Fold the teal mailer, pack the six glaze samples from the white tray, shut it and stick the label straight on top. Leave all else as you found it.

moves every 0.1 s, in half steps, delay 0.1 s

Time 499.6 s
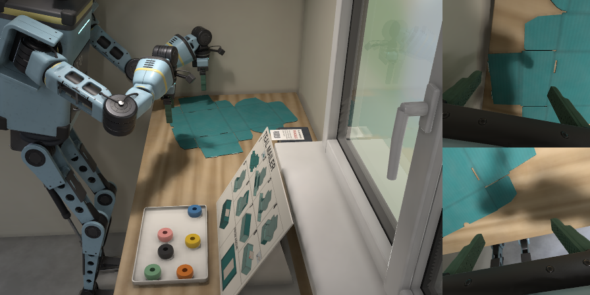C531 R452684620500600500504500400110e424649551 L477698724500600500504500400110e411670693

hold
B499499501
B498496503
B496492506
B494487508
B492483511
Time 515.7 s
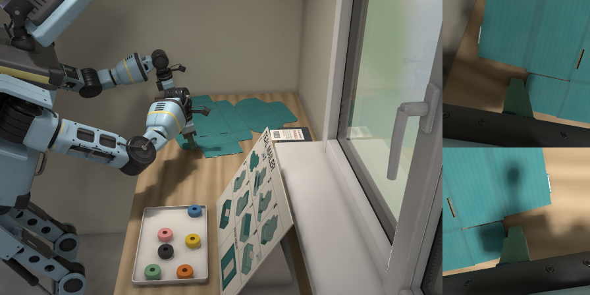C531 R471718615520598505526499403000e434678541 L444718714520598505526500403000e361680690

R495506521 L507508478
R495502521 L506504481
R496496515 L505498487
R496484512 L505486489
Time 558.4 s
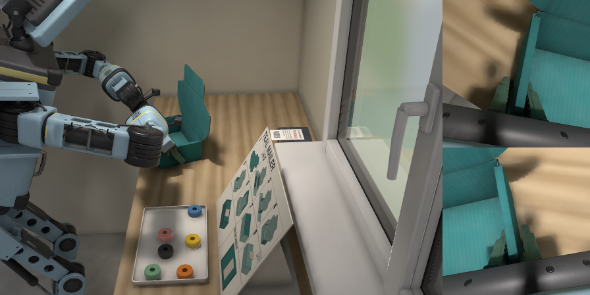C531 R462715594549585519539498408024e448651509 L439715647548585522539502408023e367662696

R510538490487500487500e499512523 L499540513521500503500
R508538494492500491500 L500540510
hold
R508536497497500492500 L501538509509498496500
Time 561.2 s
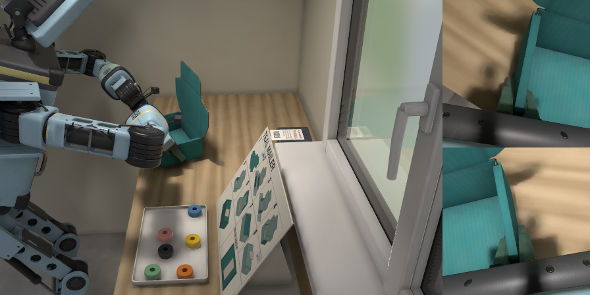C531 R463713594550584521539500408009e448650508 L439713647550584521539500408009e366661697

B502502492
B504506478
B507511463
B510515449
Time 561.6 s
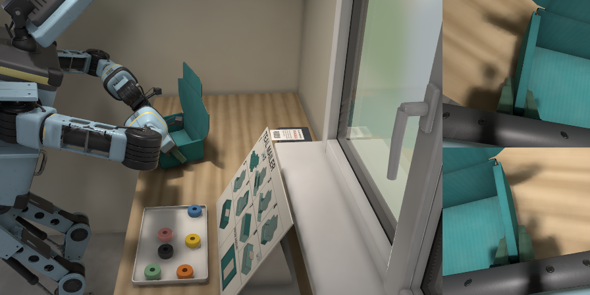C531 R464713590551584519535500406009e446650506 L443713644551584519535500406009e370661697

B513517439
B514519432
B515519429
R499502498 B515519430
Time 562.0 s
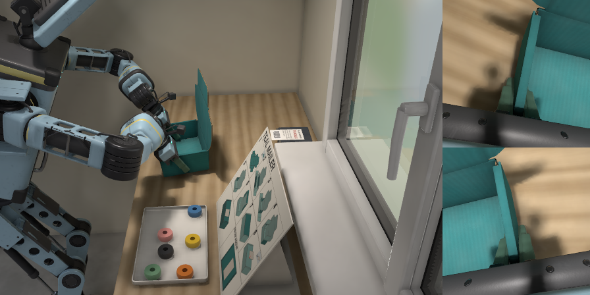C531 R468713574554584509517500401009e436651495 L457713630554584509517500402009e394661697

L501502502 B514518435
B512516443
B509512454
B506508468
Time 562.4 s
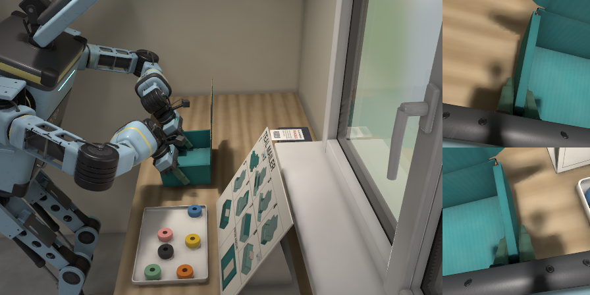C531 R469713557555584499498500400009e422651485 L469713614554584499498500400009e421661691

B503504483
hold
hold
hold
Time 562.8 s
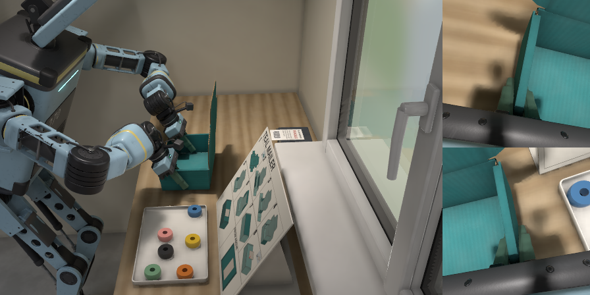C531 R469713552555584497494500400009e417651482 L472713610554584497494500400009e429661687

hold
R500500500500500500540 L500500500500500500540
R500500500500500500540 L500500500500500500540
R500500500500500500539 L500500500500500500537
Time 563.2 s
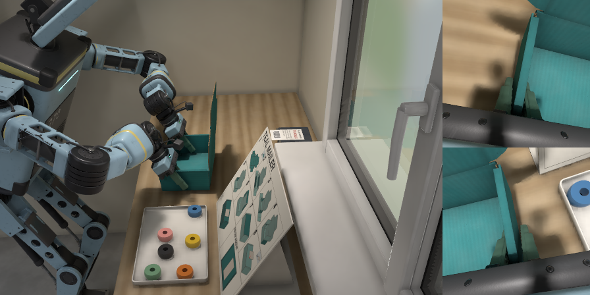C531 R469713552555584496493500400023e417651482 L471713610554584497494500400021e428661687

hold
hold
hold
L499500498
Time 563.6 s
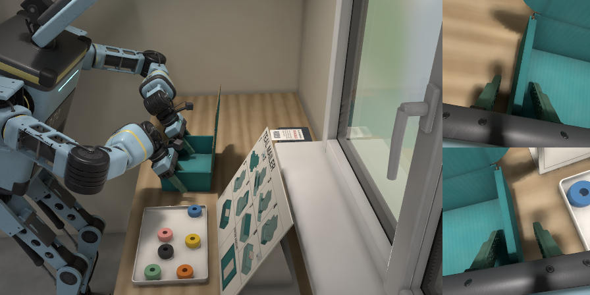C531 R469713552555584496493500400055e417651482 L472713610554584497494500400049e428661688

R487482499499500503500 L488478493
R468452495501498504500 L472444490501500504500
R462420490501498516500 L463412496501500516500
R464402486501500530500e498432482 L467392508500500532500e515438507
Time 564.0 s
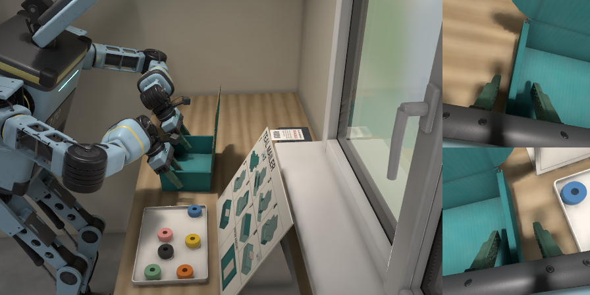C531 R464707551552585497494500400055e416648480 L468705609552585497494500400051e429659687

R488414462501500533500 L485392535490502536500e496436537
R519452424502500528500 L510404564478504532500e469450575
R538484399502502521500 L525414582470504528500
R543498389500502514500 L530414586466508525500
